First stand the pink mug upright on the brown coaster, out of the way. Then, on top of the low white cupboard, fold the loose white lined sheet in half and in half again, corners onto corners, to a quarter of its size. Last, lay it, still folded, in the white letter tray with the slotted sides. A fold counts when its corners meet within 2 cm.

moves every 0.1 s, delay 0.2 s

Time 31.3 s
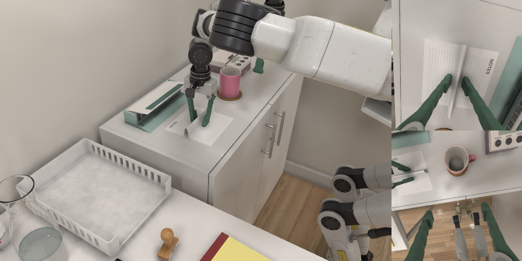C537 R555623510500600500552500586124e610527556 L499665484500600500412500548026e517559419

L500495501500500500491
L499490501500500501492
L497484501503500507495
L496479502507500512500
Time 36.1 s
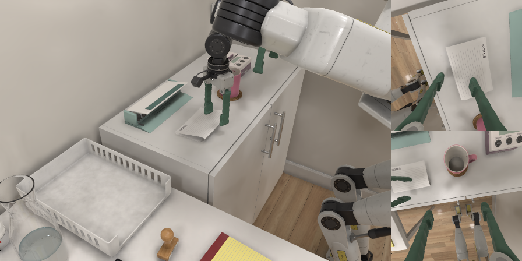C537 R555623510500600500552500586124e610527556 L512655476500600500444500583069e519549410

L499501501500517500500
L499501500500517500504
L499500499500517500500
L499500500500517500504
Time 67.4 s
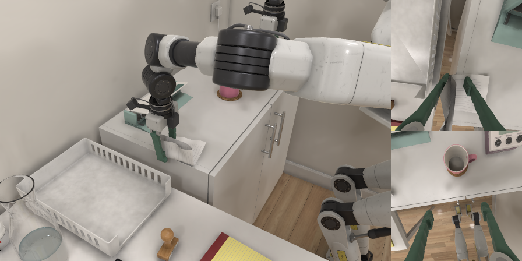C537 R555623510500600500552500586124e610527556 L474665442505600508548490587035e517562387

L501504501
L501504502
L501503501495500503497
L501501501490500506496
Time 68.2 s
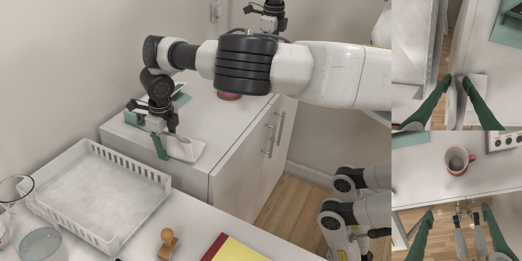C537 R555623510500600500552500586124e610527556 L474665443504600508548491587027e517563385

hold
L500504499496500502500
hold
hold
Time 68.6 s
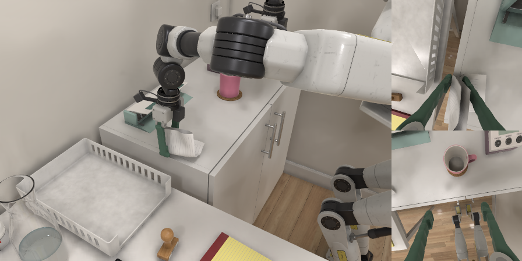C537 R555623510500600500552500586124e610527556 L475664444495600493548509587025e517560395

hold
L499503497501500499509
L497502494503500498522
L497499494504500498500
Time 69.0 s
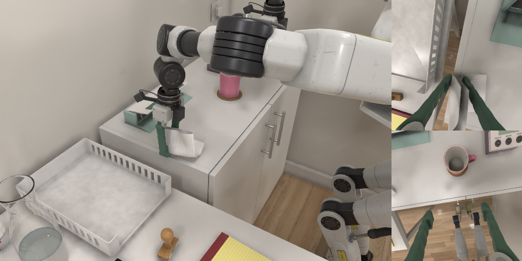C537 R555623510500600500552500586124e610527556 L475664444495600492548509587025e516560395

L497494495504500498534
L498489497504500498500
L499485499503500498540
L500485500502500499540
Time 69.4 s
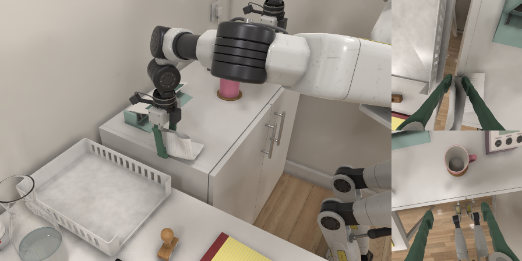C537 R555623510500600500552500586124e610527556 L473663442498600498548503587024e517560391

L501487500501500500539
L501492500500500500500
hold
hold
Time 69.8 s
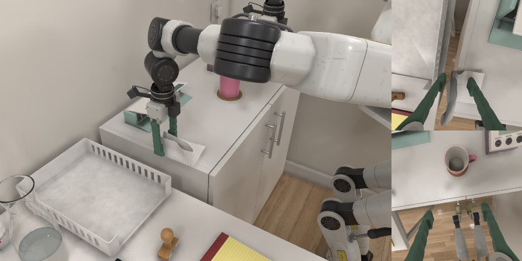C537 R555623510500600500552500586124e610527556 L474657441499600501548500587063e518558388

hold
hold
hold
L500503497500496500487
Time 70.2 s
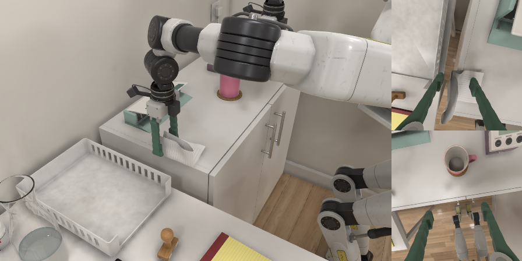C537 R555623510500600500552500586124e610527556 L474656441500600500548500587068e518557388

L500505494501493500476
L500506493501492499500
L500507494500494500473e500502497
L500509497499497500500e499502501
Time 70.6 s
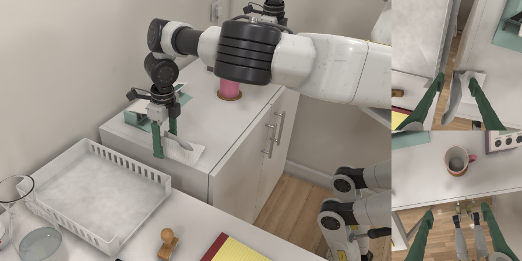C537 R555623510500600500552500586124e610527556 L474658440500600501542499591061e518558387

L500510500498499501493e499501503
L500510501496500502500
L500508500495500502496
L501507500495500502500
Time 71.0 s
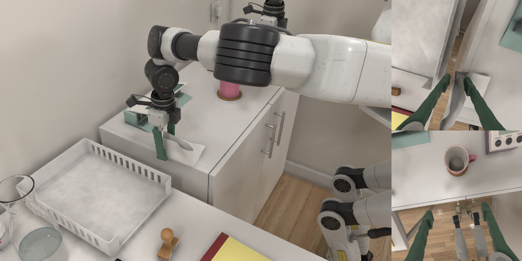C537 R555623510500600500552500586124e610527556 L474662439499600499538502592034e518559387

L501508500495500502500
hold
hold
hold
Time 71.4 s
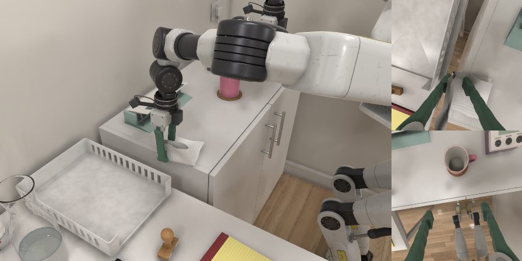C537 R555623510500600500552500586124e610527556 L474664439496600492538509592030e517560392

hold
hold
hold
hold
hold
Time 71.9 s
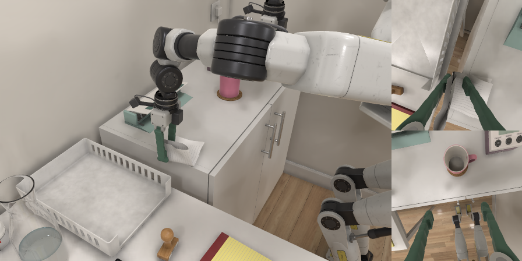C537 R555623510500600500552500586124e610527556 L474664439496600492538509592030e517560392

hold
hold
hold
hold
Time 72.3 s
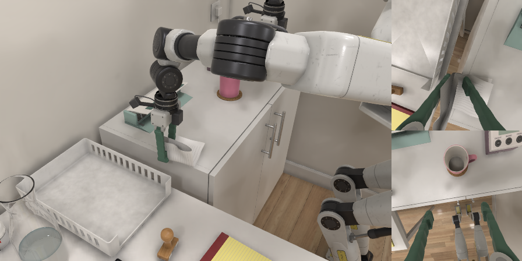C537 R555623510500600500552500586124e610527556 L474664439496600492538509592030e517560392

hold
L500504500506500498500
L500506501513500495497
L500506500516500493500
L500507501516500493500
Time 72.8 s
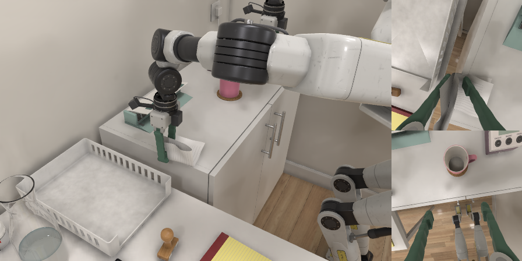C537 R555623510500600500552500586124e610527556 L474665439500600501538500592030e517562387

L500506501516500493500
L501506502515500493496
L501505502512500495500
L501504501508500497497
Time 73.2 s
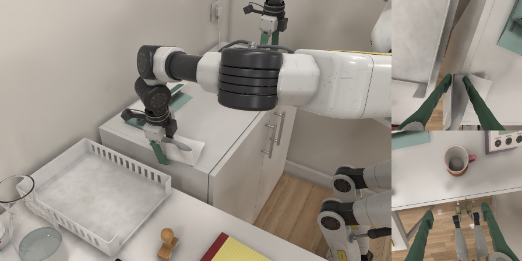C537 R555623510500600500552500586124e610527556 L474666440509597521537477590025e519566378

L500503501500500500500
L500502501493500503500
L501501501488500505500
L501501501485500506496
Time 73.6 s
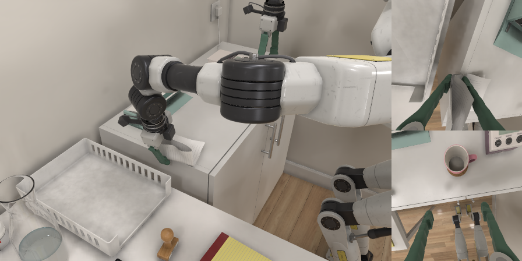C537 R555623510500600500552500586124e610527556 L474666440511596527537471588022e520569374

L500501501483500507500
L500501501483500507494e495485534
L500501501483500507500
L500500500484500507500
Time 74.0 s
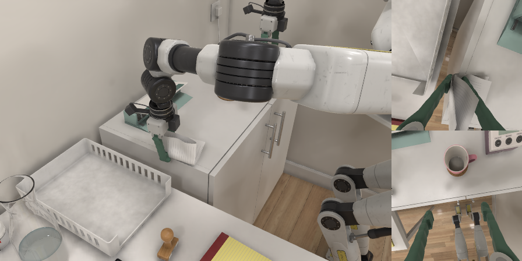C537 R555623510500600500552500586124e610527556 L475665441502600507538493592018e518564382

L500501500490500504500
hold
hold
L500502499499500501500
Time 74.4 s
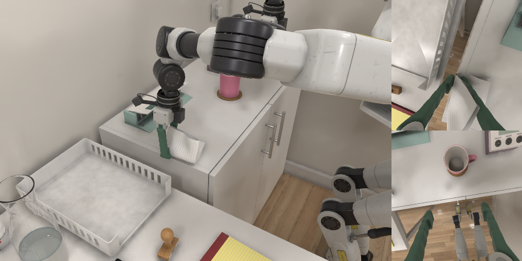C537 R555623510500600500552500586124e610527556 L475665441495599489538511592014e516560395

hold
hold
L500502499499500500497
L500502500493500502500
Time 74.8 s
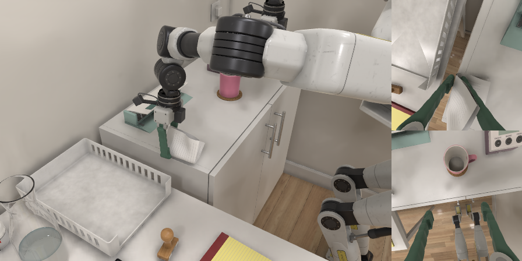C537 R555623510500600500552500586124e610527556 L475665441494599489538512592014e516560395

L501501501487500505494
L501501503484500507500e501495544
L501500503484500507497e504492548
L501501502485500507500
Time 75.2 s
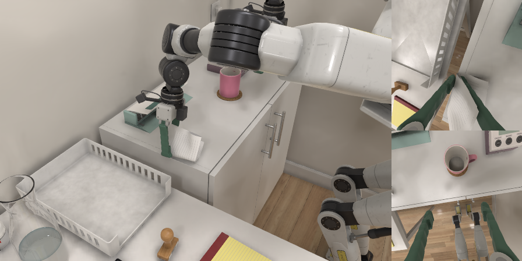C537 R555623510500600500552500586124e610527556 L475665442490597477537525589007e516559402

L500500502485500507500e508499549
L501500502485500506500e512499554
L501501502485500506500
L500501502485500506500e513510548
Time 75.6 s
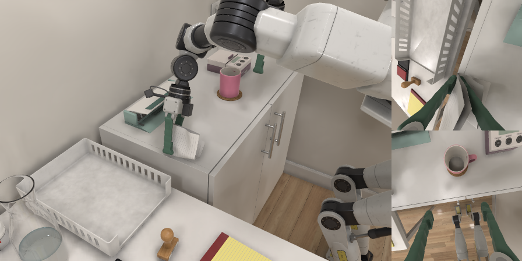C537 R555623510500600500552500586124e610527556 L475664442481588456533548581002e518557422

L500502501486500506500
L500502501491500504500
hold
hold
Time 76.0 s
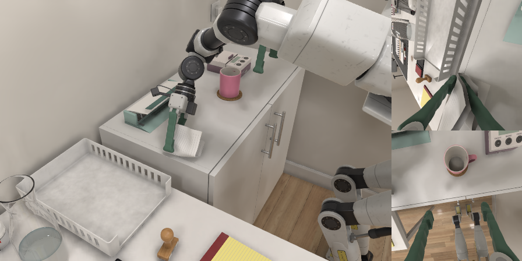C537 R555623510500600500552500586124e610527556 L476664443475575439529566569002e523560442

L500503500501500500511
L499501498504500499500e498491490
L498499497507500497521
L499495496509500496500
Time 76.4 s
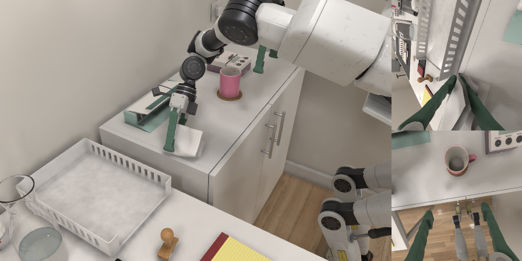C537 R555623510500600500552500586124e610527556 L475663443475576440529565570003e524560443

L499493499510500496522
L500493500510500495500
L501491502511500495516
L501490502513500494500
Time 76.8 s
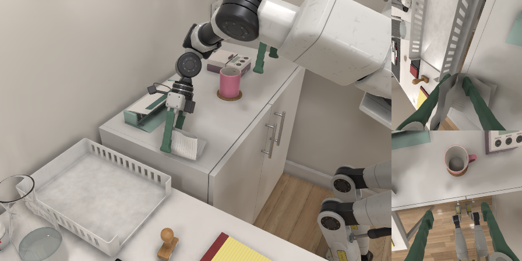C537 R555623510500600500552500586124e610527556 L475661442478583449532555577032e522555434

L502489503516500493521
L502490503517500493500
L502491503517500492526
L501493503516500493500
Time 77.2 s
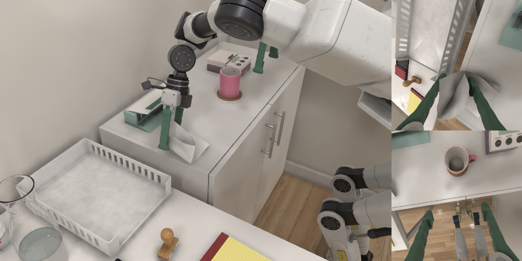C537 R555623510500600500552500586124e610527556 L476657443486594468536535587060e520548418

L502495502515500494520e497508458
L507496497511500495500
L513498493508500496500
L521500491505500498500
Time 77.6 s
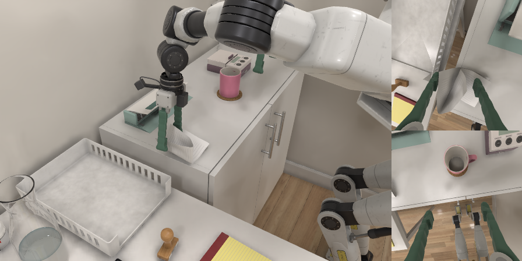C537 R555623510500600500552500586124e610527556 L477654444495599490538511592089e520548399

L526501488
L528501487501500499500
L526500488
L517500492
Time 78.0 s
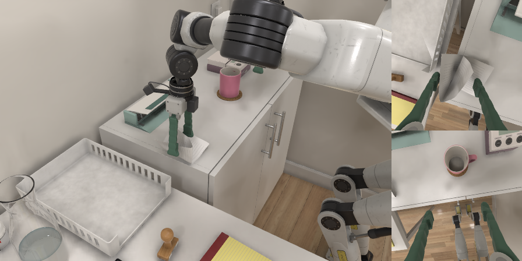C537 R555623510500600500552500586124e610527556 L486654440497600496538505592089e521550386

L506500497500500499500
hold
hold
R504500506 L493504501499505500500
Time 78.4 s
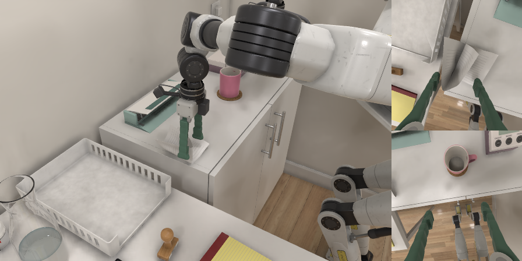C537 R555623510500600500552500586124e610527556 L492654437498600497538504592089e523550379

R508500512 L488508502499510500500
R509500516 L486510503499512500500
R509500515 L486510503499512501500
R509500514 L488509503500511501500e496508506
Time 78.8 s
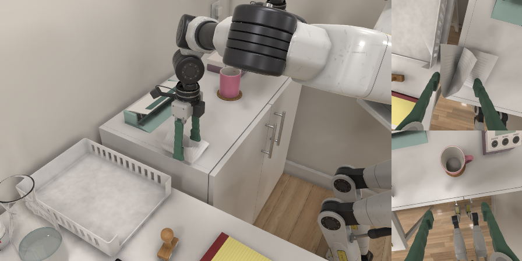C537 R557623513500600500552500586124e611527559 L489656438498600496547505588089e522551381

R509500514 L491510501500508501497e496511503
R509500515 L494511500499504501500
R509500515e510495511 L498511500
R509500515e511493510 L501509502499500501500
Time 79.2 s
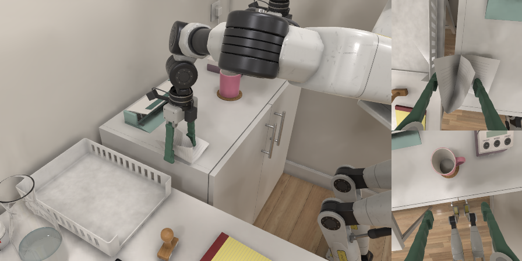C537 R561623520500600500552500586124e615526566 L484660438497600495559506581086e520554384

R510500514e511494510 L504508505
R509500514e511495510 L509505511500500501500
R508500514e511495509 L513501517
R505500509e507496505 L515501519
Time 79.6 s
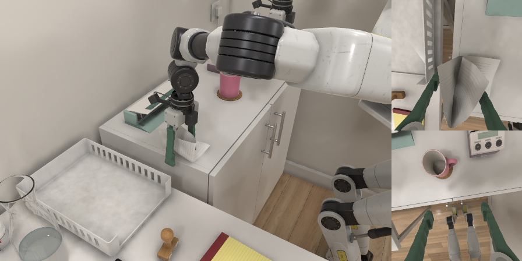C537 R565623526500600500552500586124e620524571 L485664440496600494559507580085e519556386

L515501520
L515502520
L514501519
L514501518499500500500
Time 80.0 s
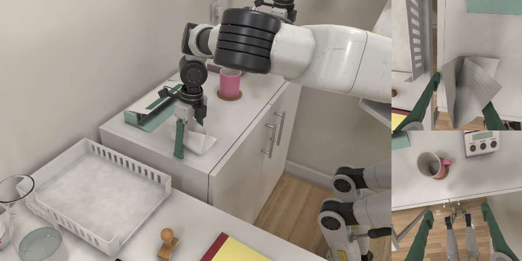C537 R566623529500600500552500586124e623522573 L492664449495600494559508580085e518555392

L513498517
L508491511499500501500
L503483503498500502500
L500477499496500503500
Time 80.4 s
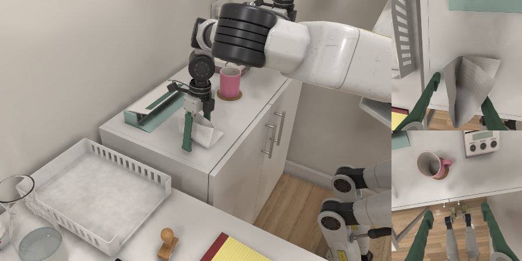C537 R566623529500600500552500586124e622522573 L497663456495600493559508580086e518555397

L500475499494500504497
L499475500493500504500
L499478499494500504500e507482517
L499486499496500503500
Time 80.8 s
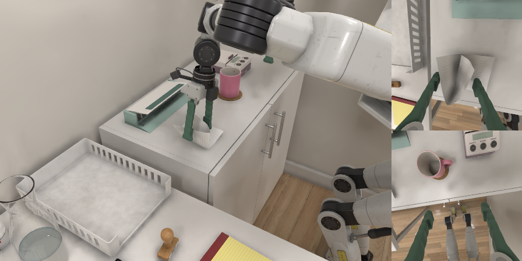C537 R566623529500600500552500586124e622522573 L497653456490599487559516579085e519549401

hold
hold
hold
hold
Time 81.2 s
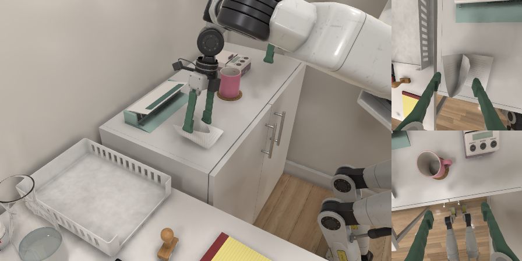C537 R566623529500600500552500586124e622522573 L497648455486598482558522578083e521544405

hold
L492498491499500501500
L484497482497500502500
L482499478
L484502479499500501500
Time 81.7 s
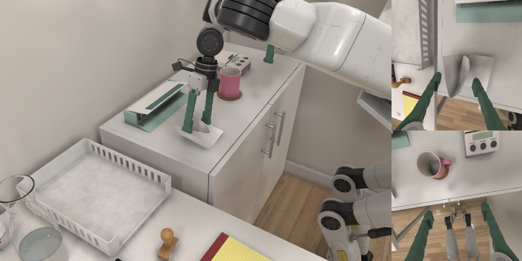C537 R566623529500600500552500586124e623522573 L494648453486597481558524578083e521544404

L486506481
L488509484501500500500
L489511486501500499500
L490513486501500499500
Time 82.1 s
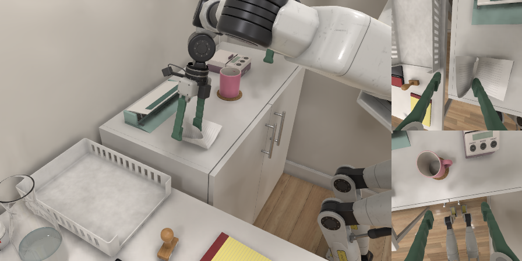C537 R566623529500600500552500586124e623522573 L488649445485597480558526578083e521546399

L490514488502500499500
L491515489503500498500e499507487
L493515490503500498500
L494515492503500498500
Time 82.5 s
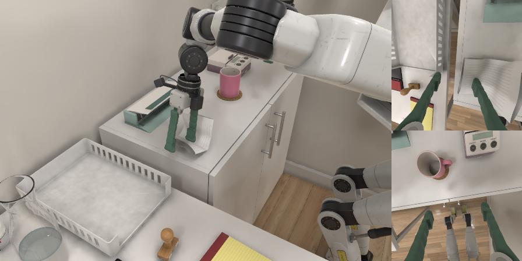C537 R566623529500600500552500586124e623522573 L484654439486597482558523578083e520550393

L495515494504500498500
L496514495504500498500
L498508497
L500502499501500499500
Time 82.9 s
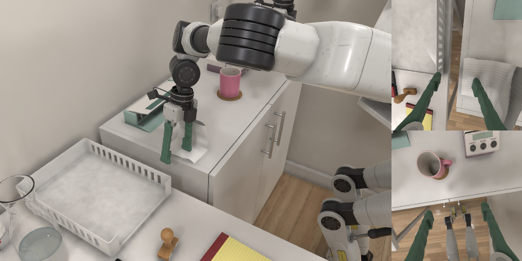C537 R566623529500600500552500586124e622522573 L481661435490599486559517579083e519554388

L500501500
hold
hold
hold
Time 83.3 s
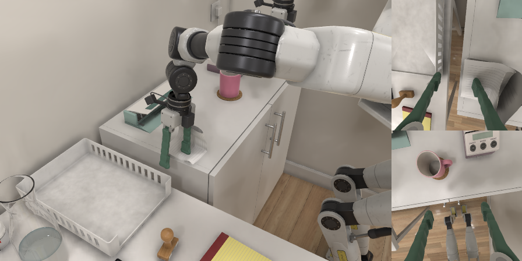C537 R566623529500600500552500586124e622522573 L481663435492599489559514580083e519555387

hold
hold
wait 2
L499492499
L499484498500500500485
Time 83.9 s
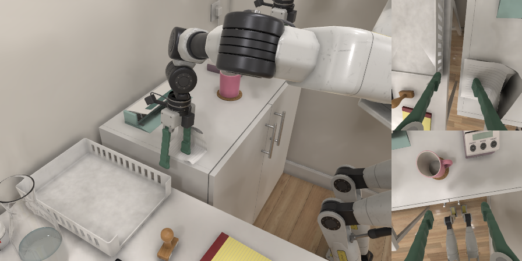C537 R566623529500600500552500586124e622522573 L481663435492599489559514580083e519555387

L499476498
L500471499500500500472
L503469503500499500500
L508469509501499499473e506482503
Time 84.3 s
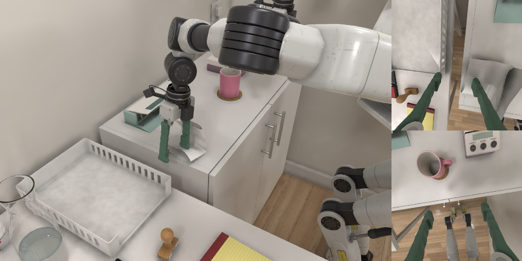C537 R566623529500600500552500586124e622522573 L480655434492599489559514580075e520552385

L515470517501498499500
L521473522500497499485
L525477525499497500500
L525480527497497501485
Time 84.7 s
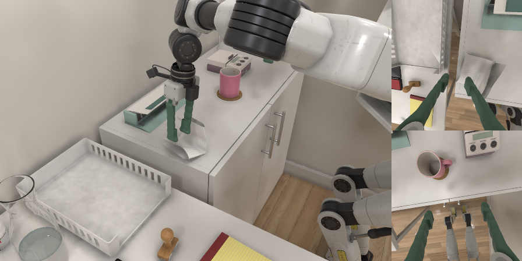C537 R566623529500600500552500586124e622522573 L485642439492599491557512581039e523545385

L525490527492498504500e505480541
L525499528488499508488e509476559
L524503528486500509500e511482568
L523506526486500509497e512491570
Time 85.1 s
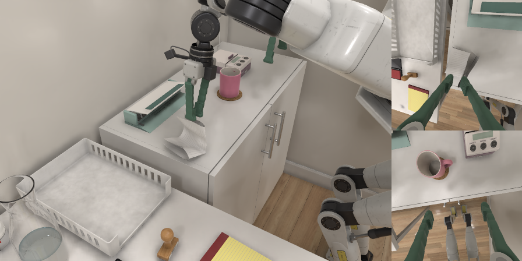C537 R566623529500600500552500586124e622522573 L496636451488598482553521582017e524538397

L520516521486500509500e516496570
L515524516488500508500e520499568
L510527511490500507500e519505558
L506526507492500506500e516510547
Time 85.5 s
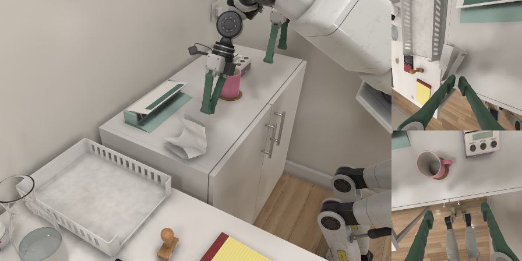C537 R566623529500600500552500586124e622522573 L506642462474588461548547574008e532533434

L502526501494500504500e508516533
L499524498495500503500
L498515498
L499505500
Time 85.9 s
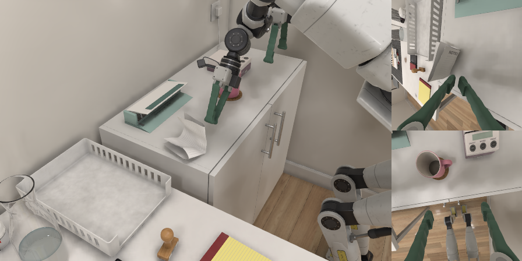C537 R566623529500600500552500586124e623522573 L507653463468581451544558568008e536539451

hold
hold
L499501495499504501500
L497503490498509501500
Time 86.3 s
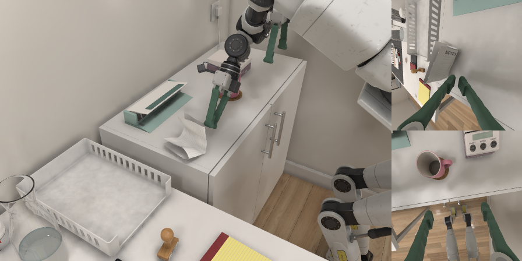C537 R566623529500600500552500586124e622522573 L507655463468581451544559568008e536541451

L497503487498510501500
L497502487499509501500
L492499486501507500500
L487496484502503498500
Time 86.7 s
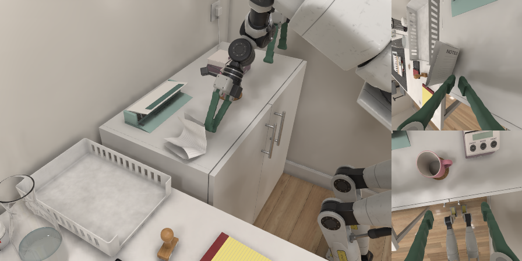C537 R566623529500600500552500586124e622522573 L506656459461579453551561561008e535540449

L484497482505501495500
L484501483508500493500
L485504484510500491500e478505441
L487508486511500489500e476514434
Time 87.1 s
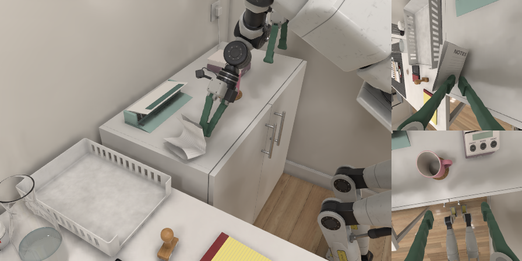C537 R566623529500600500552500586124e622522573 L500655452462583459556555562008e531537438

L488511487512500488500e480519434
L490512490513500489500e485522438
L494513493513500489500e489526445
L495512496512500489500e492528453
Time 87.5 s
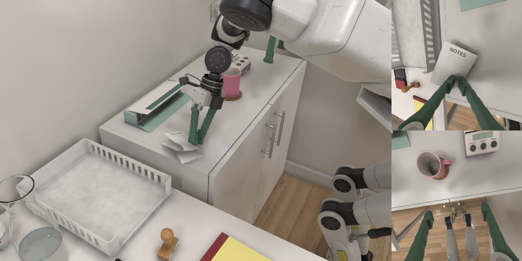C537 R566623529500600500552500586124e623522573 L495658446477594475563534569008e523541412

L497511497510500490500e495525464
L499510498508500492500e498517473
L500509500507500494500e499513481
L500507501505500496500
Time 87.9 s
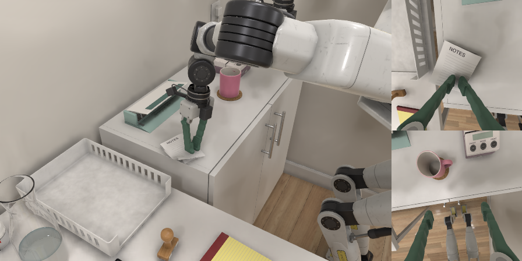C537 R566623529500600500552500586124e623523573 L493664444493599492567511573008e519554389

L500505500503500498500
hold
hold
hold
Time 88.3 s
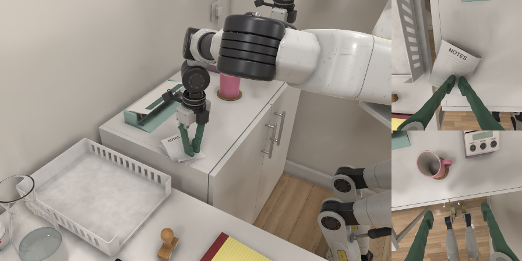C537 R566623529500600500552500586124e622522573 L493665444497600497567504574008e519556386

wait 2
L500503500501500499500
L501502501505500494500e500510488
L502501501510500490504
L501500500513500488500e503519474
